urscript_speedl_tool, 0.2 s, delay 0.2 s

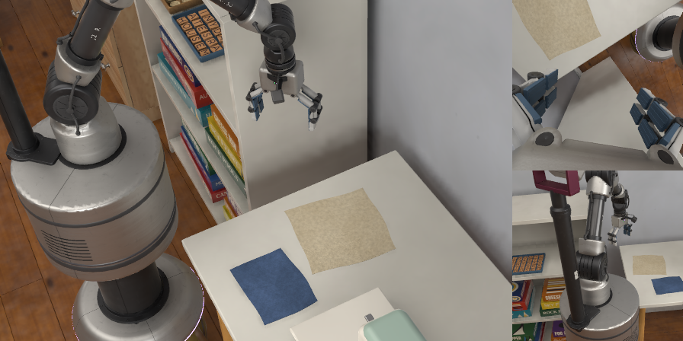R -57 1319 1387, 0 100 0, -94 0 34, 120. Camera 2281, -7 73 68, 100 9 0

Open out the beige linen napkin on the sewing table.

speedl(in_tool([0.108, -0.024, 0.045, 0.00, 0.00, -0.43]), a=5)
rq_move(85)
